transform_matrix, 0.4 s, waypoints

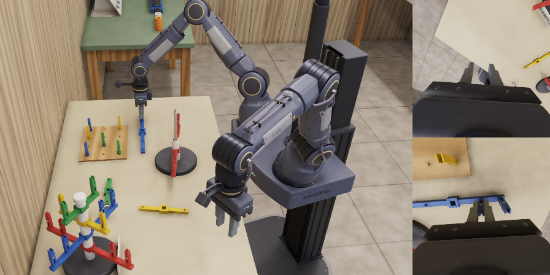R 444 -449 44, 1 0 -100, -25 -97 0, 12. L 467 438 272, 0 0 -100, 31 -95 0, 34. Base. Camera 818 1098 1071, -32 -74 -59, -92 38 3
right matrix: 0.969 -0.245 0.011 0.444 -0.245 -0.969 -0.004 -0.449 0.012 0.001 -1.000 0.044; gripper: 0.012
left matrix: 0.950 0.313 0.001 0.467 0.313 -0.950 -0.001 0.438 0.001 0.001 -1.000 0.272; gripper: 0.034
base: 0.000 0.000 0.000

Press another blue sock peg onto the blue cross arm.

right matrix: 0.969 -0.245 0.014 0.444 -0.245 -0.969 0.003 -0.448 0.013 -0.006 -1.000 0.041; gripper: 0.033
left matrix: 0.950 0.313 0.001 0.468 0.313 -0.950 -0.001 0.438 0.000 0.001 -1.000 0.272
